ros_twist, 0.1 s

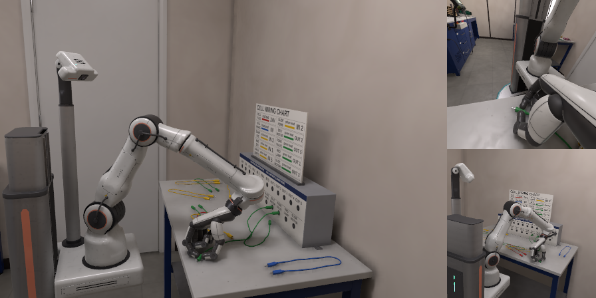R 344 -265 -3, -27 -33 -91, -77 63 0, 0, tips 25 52 153, 26 78 156, 9 62 93, -14 58 82, -31 59 75. Base. Camera 37 -1193 573, 37 91 -20, 93 -37 4

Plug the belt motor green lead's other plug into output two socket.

twist: {linear: {x: 0.008, y: 0.007, z: 0.060}, angular: {x: 0.00, y: 0.00, z: 0.00}}
gripper: {position: 0.000}
thumb: {thumb_x: 0.000, thumb_y: 0.000, thumb_z: 0.000}
index: {index_x: 0.000, index_y: 0.000, index_z: 0.000}
middle: {middle_x: 0.000, middle_y: 0.000, middle_z: 0.000}
ring: {ring_x: -0.009, ring_y: 0.005, ring_z: -0.016}
little: {little_x: 0.000, little_y: 0.000, little_z: 0.000}
cmd_vel: {linear: {x: 0.000, y: 0.000}, angular: {z: 0.00}}
